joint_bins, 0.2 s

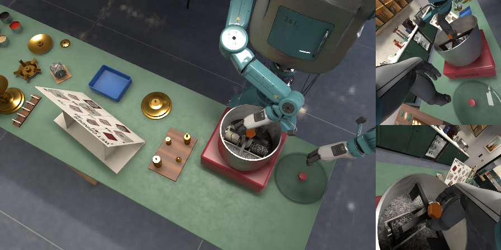R joints 74 -6 -95 68 48 -107 134, 478 -6 250, 0 0 -100, 50 -87 0, 57, tips 15 11 124, 21 82 125, 4 83 126. L joints 40 52 -40 99 77 -64 -25, 476 254 282, 0 0 -100, -59 81 0, 55, tips 15 -11 125, 21 -82 126, 5 -82 126. Torso joints 437. Base. Camera 986 9 1360, -35 -20 -92, -46 89 -2

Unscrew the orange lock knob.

128 128 128 128 128 128 128 122 128 134 128 128 124 128 128 124 128 128 128 128 128 128 128 128 148 128 128 128 128 128 128 128 128 128 128 128 128 128
